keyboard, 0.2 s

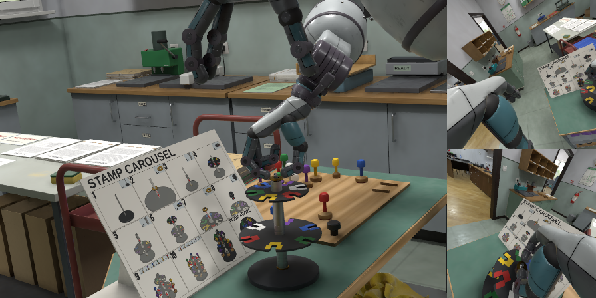R 67 378 1195, -3 97 -25, -99 0 12, 9, tips 24 36 134, 26 75 136, 9 55 84. L 32 101 816, 0 100 0, 93 0 -37, 119, tips 21 14 152, 30 -130 154, 6 -130 154. Base. Camera 590, -2 25 97, 100 10 0

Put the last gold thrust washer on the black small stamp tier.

R> x9
